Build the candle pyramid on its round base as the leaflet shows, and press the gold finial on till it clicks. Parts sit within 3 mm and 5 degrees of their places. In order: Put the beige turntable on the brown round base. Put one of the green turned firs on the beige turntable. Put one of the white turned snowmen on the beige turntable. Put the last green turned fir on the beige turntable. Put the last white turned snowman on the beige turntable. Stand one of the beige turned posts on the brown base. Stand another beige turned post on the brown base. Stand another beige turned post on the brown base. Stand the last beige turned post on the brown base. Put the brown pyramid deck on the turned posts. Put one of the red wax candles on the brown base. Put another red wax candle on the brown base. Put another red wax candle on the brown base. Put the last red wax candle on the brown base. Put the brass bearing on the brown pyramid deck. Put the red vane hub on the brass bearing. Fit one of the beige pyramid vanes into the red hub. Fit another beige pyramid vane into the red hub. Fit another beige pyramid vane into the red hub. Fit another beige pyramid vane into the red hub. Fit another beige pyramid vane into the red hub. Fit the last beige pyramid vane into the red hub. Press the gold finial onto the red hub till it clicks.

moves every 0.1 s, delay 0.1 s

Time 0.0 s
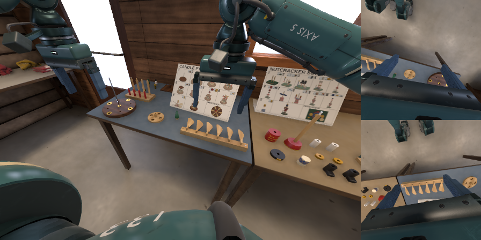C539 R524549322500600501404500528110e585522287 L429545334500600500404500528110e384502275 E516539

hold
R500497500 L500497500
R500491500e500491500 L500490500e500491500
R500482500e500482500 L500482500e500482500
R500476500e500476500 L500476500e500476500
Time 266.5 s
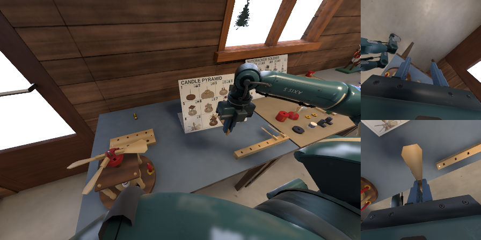C543 R539590329500600498599500510008e607545308 L363570261500600500427500568051e370540190 E480543

R441486486501507501500
R442486486500507501500
R442486487500507501500
R442486487501506501500e441492528
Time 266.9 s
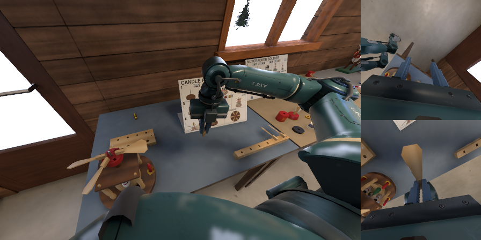C543 R514584323499600499600501500008e585545324 L363570261500600500427500568051e370540190 E480543

R441485486501506501500e441485523
R441485486500506501500e441478516
R442486486500505501500e441477510
R443487486501505501500
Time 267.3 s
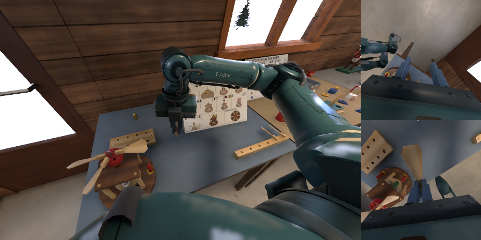C543 R489578317499600500600501491008e560537332 L363570261500600500427500568051e370540190 E480543

R441486486501505501500
R441486486501504501500
R442488486500504501500
R445493487500503501500
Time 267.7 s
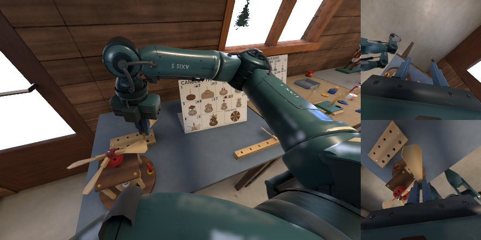C543 R464572311499600501599502485008e533531330 L363570261500600500427500568051e370540190 E480543

R451499489501502501500
R465509492501502501500
R479517496
R492520500
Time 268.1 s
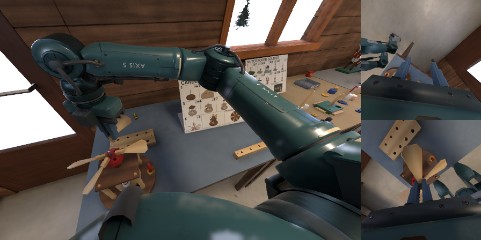C543 R447573306499600501598502481008e519531325 L363570261500600500427500568051e370540190 E480543

R498516500
R500509500
hold
hold
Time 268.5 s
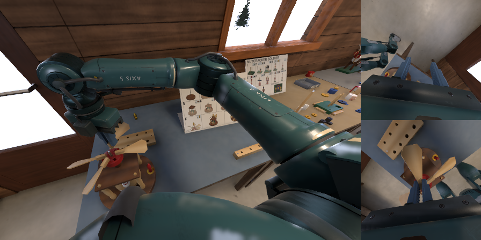C543 R445579306498600501598502481008e519534325 L363570261500600500427500568051e370540190 E480543

R501503501500501500500
R501507501
R501509501499501499500
R501508500499501499500
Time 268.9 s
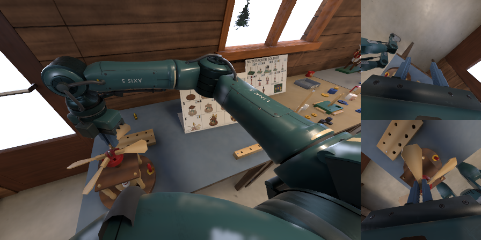C543 R446581307498600501598502480008e519535325 L363570261500600500427500568051e370540190 E480543

R501506500500501499500
R500505500
R500504500
R500504500
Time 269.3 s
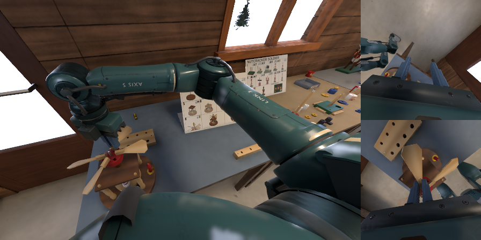C543 R446583307499600501598501479008e519536325 L363570261500600500427500568051e370540190 E480543

R500505501500499500500
R500507501500498500500
R499507501500498500500
R499506501
